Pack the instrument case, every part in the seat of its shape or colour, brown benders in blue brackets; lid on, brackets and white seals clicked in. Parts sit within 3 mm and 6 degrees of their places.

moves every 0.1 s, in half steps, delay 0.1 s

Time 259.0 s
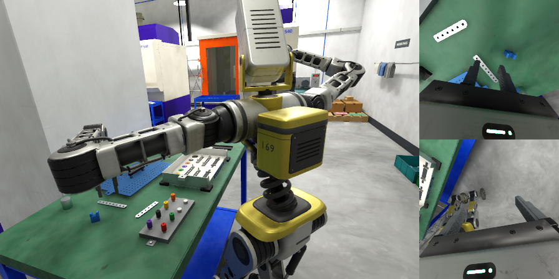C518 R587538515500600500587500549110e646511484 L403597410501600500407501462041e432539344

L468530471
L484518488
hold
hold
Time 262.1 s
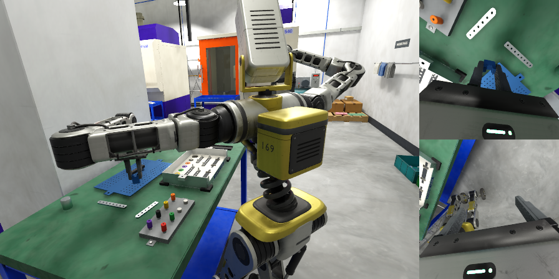C518 R587538516500600500587500549110e645511484 L425592434502600495400502493025e420534364

L609498568498526499500e479478609
L614500556498526499500e489482613
L620502547497526497500e500482618
L624504537497524497500e511482619
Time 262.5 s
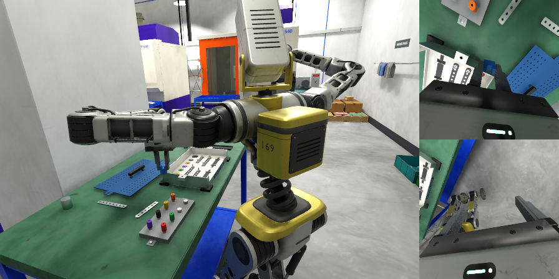C518 R587538516500600500587500549110e646510484 L449592449502600492401503513025e415528389

L624508531497522497500
L616526525499518496500
L603546520499516498500
L566552514499510498500
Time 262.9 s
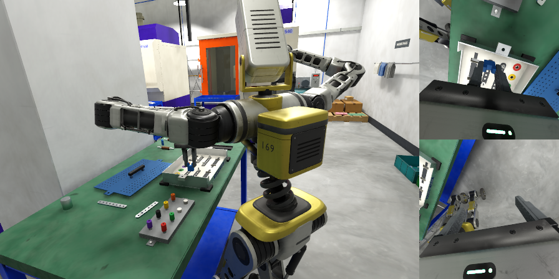C518 R587538515500600500587500549110e645511484 L476595455502599489404505529025e420527416

L529550507499506498500
L507530502
L500510500
hold
